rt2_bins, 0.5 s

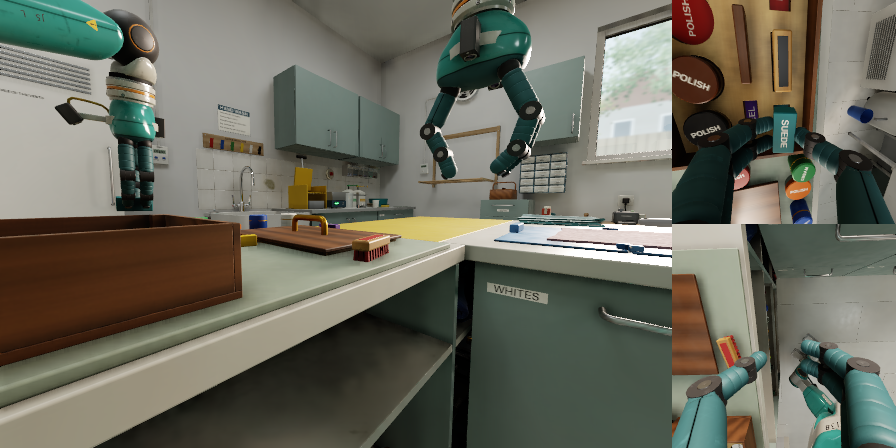R 455 -211 987, 0 0 -100, -77 -64 0, 37, tips 0 -28 146, 12 26 146, -12 26 146. L 661 260 952, 15 11 -98, 83 53 18, 20, tips 0 19 145, 12 -18 146, -12 -18 146. Base. Camera 183 -13 943, 99 -14 -9, -14 -99 0

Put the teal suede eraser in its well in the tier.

0 128 128 128 128 128 128 181 128 128 128 128 128 128 128 128 128 136 123 99 127 126 139 245 128 128 128 128 128 128 128 128 128 128 128 128
